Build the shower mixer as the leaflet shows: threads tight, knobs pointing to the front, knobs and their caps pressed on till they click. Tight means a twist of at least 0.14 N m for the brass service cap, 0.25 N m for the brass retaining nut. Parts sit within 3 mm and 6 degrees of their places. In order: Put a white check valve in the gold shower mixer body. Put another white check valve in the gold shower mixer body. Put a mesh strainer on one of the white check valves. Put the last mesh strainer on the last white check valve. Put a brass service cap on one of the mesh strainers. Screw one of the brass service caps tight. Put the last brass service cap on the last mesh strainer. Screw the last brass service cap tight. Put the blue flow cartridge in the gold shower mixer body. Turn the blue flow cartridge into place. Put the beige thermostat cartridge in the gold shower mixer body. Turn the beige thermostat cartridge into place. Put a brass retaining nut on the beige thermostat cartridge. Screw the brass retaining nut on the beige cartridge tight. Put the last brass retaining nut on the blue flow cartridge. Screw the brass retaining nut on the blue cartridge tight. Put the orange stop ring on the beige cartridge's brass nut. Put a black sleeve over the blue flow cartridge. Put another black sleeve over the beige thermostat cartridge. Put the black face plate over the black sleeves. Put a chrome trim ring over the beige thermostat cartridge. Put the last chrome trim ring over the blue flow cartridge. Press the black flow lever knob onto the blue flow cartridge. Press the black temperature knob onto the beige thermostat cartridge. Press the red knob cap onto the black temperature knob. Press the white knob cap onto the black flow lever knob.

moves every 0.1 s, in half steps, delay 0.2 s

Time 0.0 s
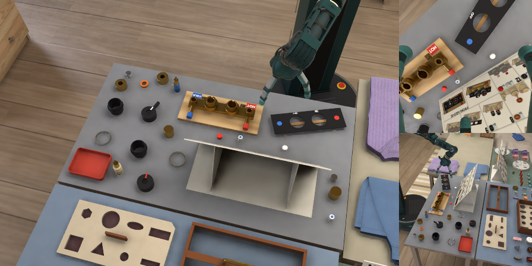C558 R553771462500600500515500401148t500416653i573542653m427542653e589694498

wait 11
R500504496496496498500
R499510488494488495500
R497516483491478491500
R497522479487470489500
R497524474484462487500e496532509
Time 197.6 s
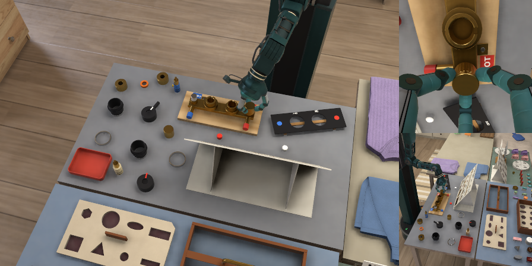C558 R531810472500600500578500563030t500476653i521512652m481511652e571749544

R502500501500546500500
R502500501500546500500
R502500501501546498500
R502500501501546498500
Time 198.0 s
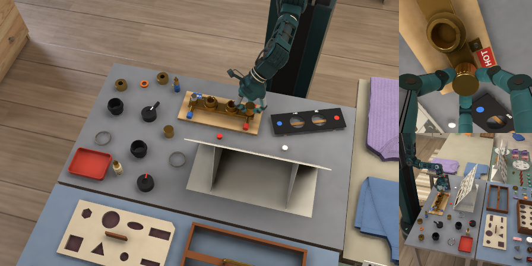C558 R531810472500600500594501534030t500477652i521512652m481511652e569750541

R502500501502546501500
R502500501502546501500
R502500501501546498500
R502500501501544498500
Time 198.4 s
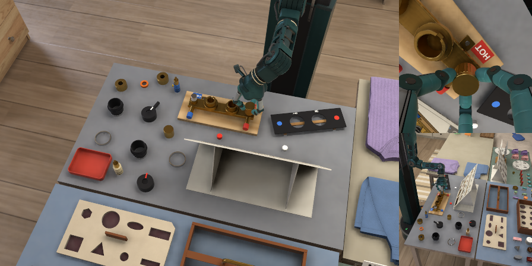C558 R531811472499600500600501502030t500477652i521512652m481511652e567751536

R502500501500544500500
R502500501500546500500
R502500501500546500500
R504500502501546498500
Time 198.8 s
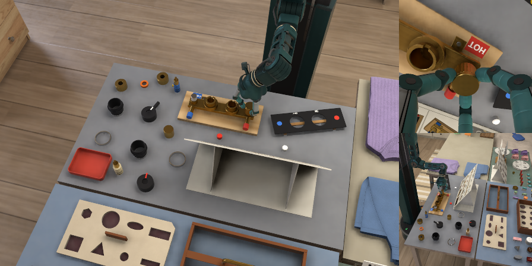C558 R531811472500600500595500469030t500477652i521512652m481511652e565751531

R504500502501542498500
R504500502501526498500
hold
hold
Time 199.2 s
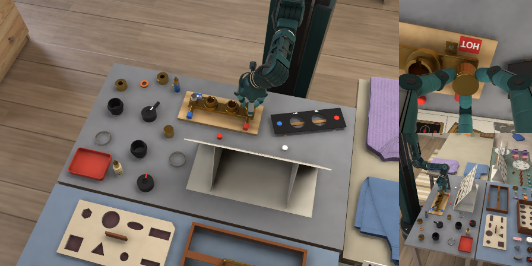C558 R531811472500600500581500442030t500477652i520512652m481511652e564751526

R502500501500500500500
hold
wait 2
Rt500511495i488492494m513491493
Rt500505498i495496498m506496498
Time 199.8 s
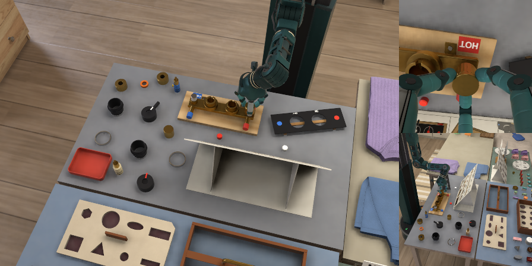C558 R531811472499600500580501440030t500477652i521512652m481511652e563751525

Rt500499500i501500500m499500500
Rt500499500
Rt500498500i501501500m499501500
Rt500498500i502501500m499501500
Rt500496500i504502500m496502500
Rt500496500m494503499
Rm496503500
hold
R500498500500498500500
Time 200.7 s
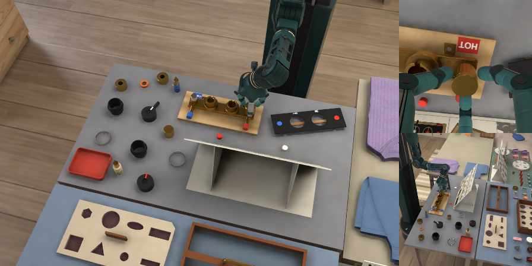C558 R531811472500600500580500440040t500471653i525514652m476514653e564751525

R500500500500466500500
R502500501501428498500
R504500502501404498500
R502498501500398500500
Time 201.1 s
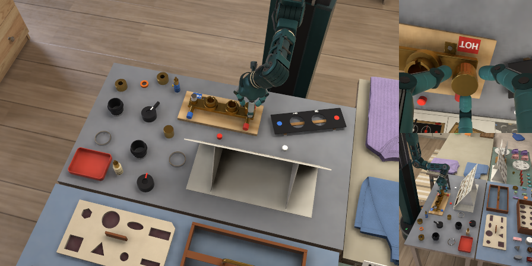C558 R531810472500600500585500447044t500470653i526515652m473515653e564751526

R500500500497396501500
R498500499497396501500
R500500500498400499500
R500500500498404499500
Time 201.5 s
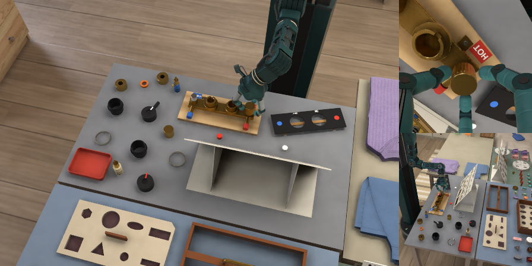C558 R531810472500600501599499516044t500470653i526515652m473515653e567751537

R498500499497430501500
R498500499496466503500
hold
Rt500501500m501499500
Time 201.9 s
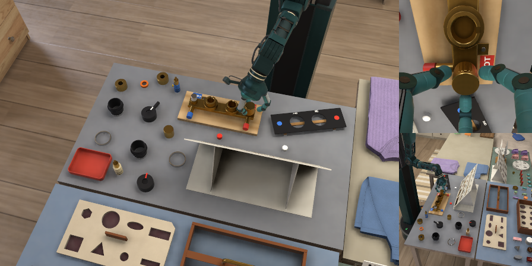C558 R531811472500600501569499572044t500470653i526515652m473515653e572749544

Rt500505500i496498501m505497500
hold
Rt500505500i496498500m505497500
Rt500505500i499499500m505497500
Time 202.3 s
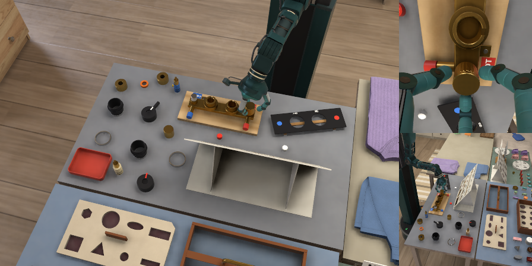C558 R531811472500600500566501575042t500471653i525515652m475515653e572749544

Rt500503500m505497500
R500500500t500500499m505497500
R500500500501510498500t500504498i494497498m504498498
R501500503503528499500t500509496i488493495m509495495
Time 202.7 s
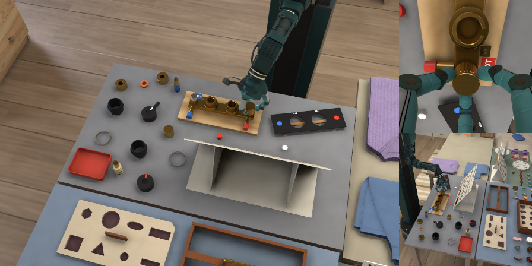C558 R531810472500600500567501575033t500475653i523513653m480512653e572749544

R500500500502542501500t500512496i486492494m512493494
R500500500500546500500
R500498500500546500500t500512496m512493494
R499498502500546500500i487492494
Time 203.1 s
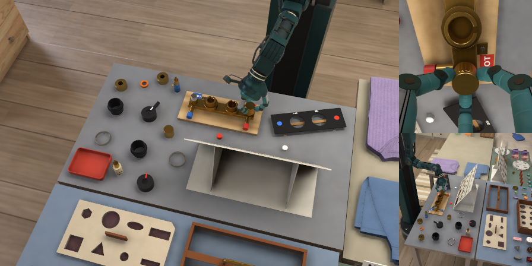C558 R531811472500600500578500562031t500476652i522513653m481511653e571750543

R499500502500546500500i487492494
R499500502500546500500i487492494
R499500502502546501500
R499500502502546501500
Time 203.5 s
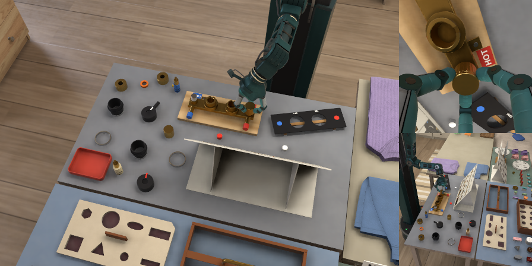C558 R531811472500600500594500533030t500476653i522512653m481511653e568750540

R501500503500546500500
R501500503501544498500t500513495i486491493m514491493
R501500503501544498500t500514494i485490492m515491492
R501500503503546499500t500515494i484489492m516490491
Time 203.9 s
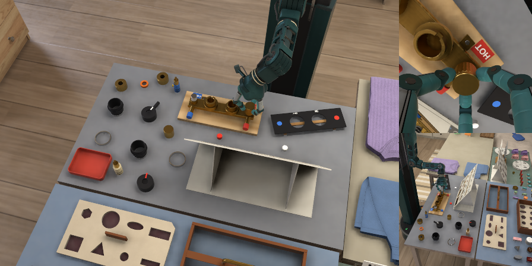C558 R531811471499600500600501501030t500476653i522512653m481511653e566751536

R501500503502546501500i484489492m516490491
R501500503500546500500i484490492m516490491
R503500504501546498500i484489492m515490491
R503498504501544498500i485489492m515490491
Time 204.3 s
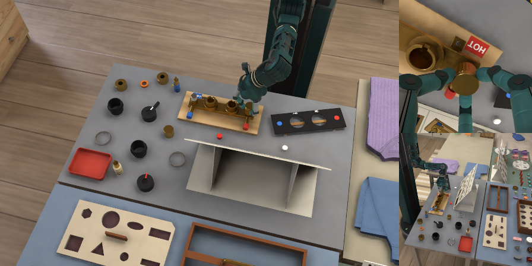C558 R531811471499600500595501468030t500476653i521512652m482511652e565751530

R503498504501532498500i485489492m515490491
R503498504501516498500i485489492m516490491
R503498504i485489492m516489491
Ri485489492m515489491
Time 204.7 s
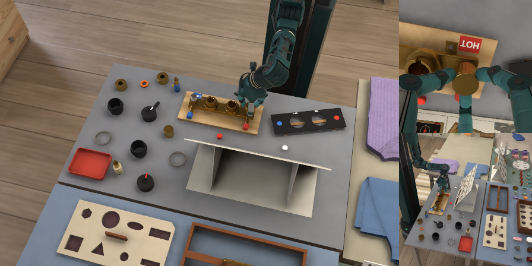C558 R531811472499600500581500442030t500476653i521512652m481511652e564751525

R501498503500500500500i485489492m515489491
Ri485489492m515489491
Ri485489492m515489491
Ri485489492m515489491
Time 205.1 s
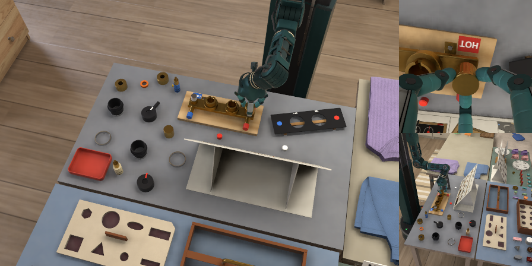C558 R531811472499600500580501440030t500476653i521512652m481511652e563751524

Ri485489492m515489491
Rt500508497i491494496m509494496
Rt500501500i499499500m501499500
Rt500499500i501500500m499500500
Rt500498500i501501500m499501500
R502500501t500498499i502501499m499501499
Rt500498499m499501499
Rt500496500i504502500m495503499
Rm494503499
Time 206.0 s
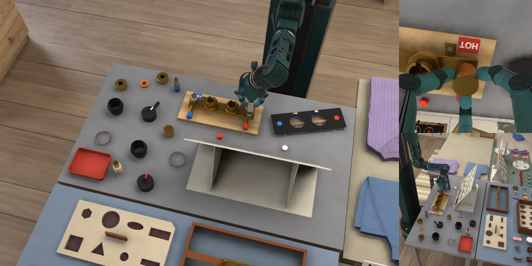C558 R531810472499600500580501440035t500474653i523513652m478513653e563751525

Rm496502500
hold
R500500500500480500500
R500500500501442498500
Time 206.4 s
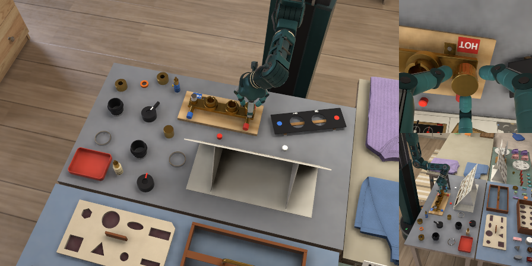C558 R531811472500600500580500440044t500470653i526515652m473515652e563751525

R502500501501410498500
R502500501500398500500
R502500501497396501500
R501500503498396499500
